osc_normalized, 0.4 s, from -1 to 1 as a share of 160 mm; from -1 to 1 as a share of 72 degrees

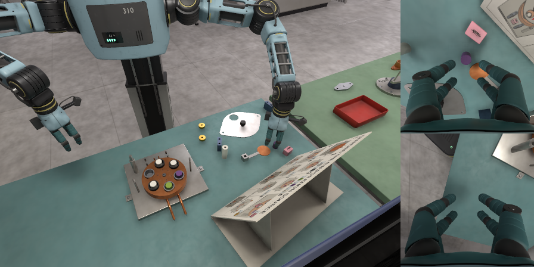R 424 -193 1029, 0 0 -100, 74 67 0, 38, tips 18 -27 131, 19 27 131, -19 28 131, -19 -27 131. L 394 523 899, 0 -1 -100, 90 -43 0, 39, tips 19 28 131, 19 -28 131, -19 -28 131, -19 28 131. Base. Camera 955 197 1555, -69 5 -72, 11 99 -3

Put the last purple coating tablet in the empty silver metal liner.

[0.000, 0.000, 0.000, 0.000, 0.000, 0.000, 0.31, 0.000, 0.000, 0.000, 0.000, 0.000, 0.000, 0.000, 0.000, 0.000, 0.000, 0.000, 0.000, 0.000, 0.000, 0.000, 0.000, 0.000, 0.000, 0.28, 0.000, 0.000, 0.000, 0.000, 0.000, 0.000, 0.000, 0.000, 0.000, 0.000, 0.000, 0.000, 0.000, 0.000, 0.000]
